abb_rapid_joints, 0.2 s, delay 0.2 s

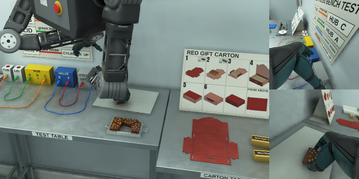R joints -10 1 -64 78 -55 -72 135, 267 65 28, 30 30 -91, 70 -71 0, 27, tips 15 18 124, 15 76 125, 7 44 71, -10 40 63. L joints -44 2 -32 136 -66 -105 155, 213 240 254, 56 27 -78, 57 -81 13, 96, tips 15 12 123, 21 -106 124, 4 -106 125, -13 -107 122. Torso joints 631. Base. Camera -627 -1074 920, 57 65 -50, 76 -66 0
T_ROB_R: MoveAbsJ [-10.1,1.2,-63.7,78.2,-55.0,-72.3,134.6], vmax, fine, tool0;
T_ROB_R: g_MoveTo 26.8;
T_ROB_R: Set_thumb [14.9,18.3,124.2];
T_ROB_R: Set_index [14.9,76.3,125.3];
T_ROB_R: Set_middle [6.5,43.7,71.5];
T_ROB_R: Set_ring [-9.7,40.3,63.4];
T_ROB_L: MoveAbsJ [-43.9,1.7,-31.9,136.4,-65.8,-104.6,154.9], vmax, fine, tool0;
T_ROB_L: g_MoveTo 96.0;
T_ROB_L: Set_thumb [15.0,12.0,123.1];
T_ROB_L: Set_index [21.1,-105.7,124.2];
T_ROB_L: Set_middle [4.0,-106.2,125.3];
T_ROB_L: Set_ring [-12.5,-106.9,121.5];
Set_torso [630.6];
Set_base [0.0,0.0,0.0];

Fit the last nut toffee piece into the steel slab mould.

T_ROB_R: MoveAbsJ [-11.7,10.4,-65.8,90.7,-52.0,-70.7,127.4], vmax, fine, tool0;
T_ROB_R: g_MoveTo 11.8;
T_ROB_R: Set_thumb [15.8,27.9,123.3];
T_ROB_R: Set_index [15.9,67.3,124.5];
T_ROB_R: Set_middle [6.6,43.8,66.7];
T_ROB_R: Set_ring [-9.7,40.4,58.6];
T_ROB_L: MoveAbsJ [-43.9,1.7,-32.0,136.4,-65.9,-104.7,154.8], vmax, fine, tool0;
